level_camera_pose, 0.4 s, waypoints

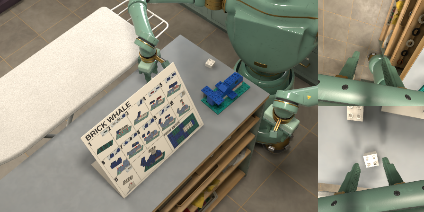R -135 1285 997, 0 100 0, -40 0 -92, 48. L 320 1264 691, 1 100 0, -74 0 68, 48. Base. Camera 2179, -7 83 55, 100 8 0
R466821499500600500460500408048 L580816423501600500426500568048 B500500500

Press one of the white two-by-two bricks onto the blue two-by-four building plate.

R465829499500600500459500409048
